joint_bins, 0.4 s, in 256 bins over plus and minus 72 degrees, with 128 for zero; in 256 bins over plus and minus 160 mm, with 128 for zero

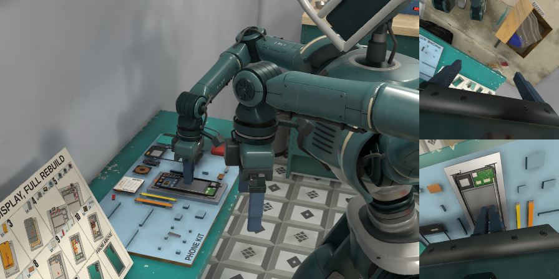R joints 83 66 -105 118 -103 73 -105, 376 -282 832, 0 0 -100, 35 94 0, 5. L joints -6 123 27 128 -53 84 -134, 307 282 1098, 0 0 -100, 0 100 0, 110. Torso joints 380. Base. Camera 456 1147 1625, -8 -90 -43, -100 7 4

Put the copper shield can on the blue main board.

125 157 126 145 122 127 117 79 128 128 128 128 128 128 128 255 128 128 128 128
